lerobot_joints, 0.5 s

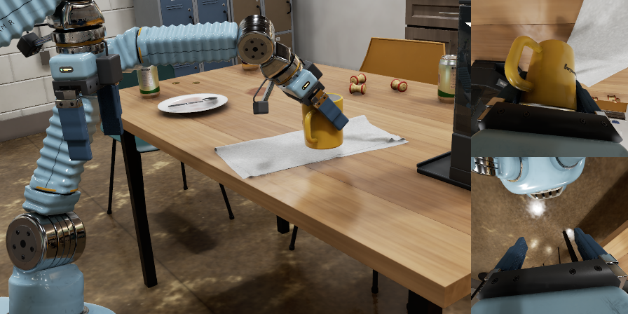R joints -60 18 -5 64 -11 114 51, 313 13 207, 0 0 -100, 0 100 0, 94. L joints -16 12 -24 76 -34 53 30, 603 430 107, 55 33 -77, -52 85 0, 86. Torso joints 238. Camera 680 -667 439, -23 91 -35, 97 21 -8
{"right_j1.pos": -59.6, "right_j2.pos": 18.0, "right_j3.pos": -5.1, "right_j4.pos": 64.3, "right_j5.pos": -10.8, "right_j6.pos": 113.9, "right_j7.pos": 51.5, "right_grip.pos": 100, "left_j1.pos": -16.2, "left_j2.pos": 12.2, "left_j3.pos": -24.4, "left_j4.pos": 76.5, "left_j5.pos": -33.5, "left_j6.pos": 53.4, "left_j7.pos": 30.0, "left_grip.pos": 91, "t1.pos": 238.4}

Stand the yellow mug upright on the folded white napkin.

{"right_j1.pos": -59.6, "right_j2.pos": 17.9, "right_j3.pos": -5.1, "right_j4.pos": 64.4, "right_j5.pos": -10.9, "right_j6.pos": 113.9, "right_j7.pos": 51.5, "right_grip.pos": 100, "left_j1.pos": -6.1, "left_j2.pos": 7.9, "left_j3.pos": -27.0, "left_j4.pos": 76.8, "left_j5.pos": -25.8, "left_j6.pos": 50.3, "left_j7.pos": 16.7, "left_grip.pos": 81, "t1.pos": 238.4}
